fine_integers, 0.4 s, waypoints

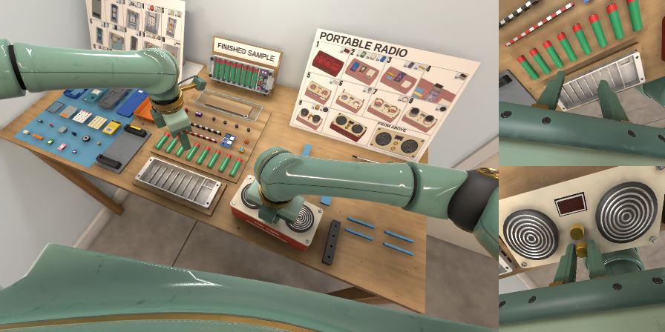R 316 -6 83, 1 0 -100, -32 -95 0, 17. L 468 256 140, 1 0 -100, -79 -62 -1, 50. Base. Camera 109 12 638, 52 9 -85, 17 -99 0
31591,-575,8306,30978,-5151,85,1685,46795,25592,13981,-28193,13676,-105,5050,0,0,0

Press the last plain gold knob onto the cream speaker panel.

31591,-575,8106,30979,-5149,92,3085,46771,25482,13915,-28192,13677,-101,5050,11,-20,8
